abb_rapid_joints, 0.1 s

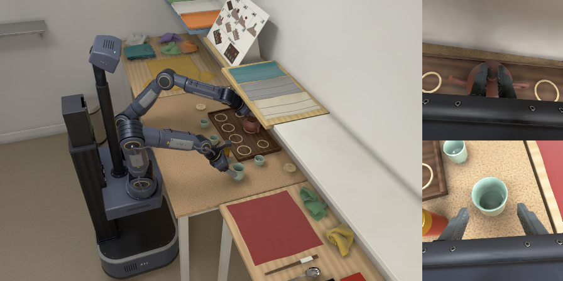R joints 11 -5 5 119 -38 26 23, 459 -317 878, 64 -8 -76, -14 -99 -1, 76. L joints -31 50 -4 59 -52 45 53, 711 -6 915, 74 4 -67, 5 -100 0, 15. Torso joints 314. Base. Camera -40 -1308 1993, 28 70 -65, 94 -34 3
T_ROB_R: MoveAbsJ [11.0,-4.6,4.6,119.4,-37.6,25.7,22.9], vmax, fine, tool0;
T_ROB_R: g_MoveTo 75.9;
T_ROB_L: MoveAbsJ [-31.1,50.2,-3.7,58.9,-52.1,45.2,53.4], vmax, fine, tool0;
T_ROB_L: g_MoveTo 14.8;
Set_torso [314.0];
Set_base [0.0,0.0,0.0];

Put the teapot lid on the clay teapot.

T_ROB_L: MoveAbsJ [-31.0,50.0,-3.7,59.2,-52.1,45.0,53.5], vmax, fine, tool0;
T_ROB_L: g_MoveTo 11.1;
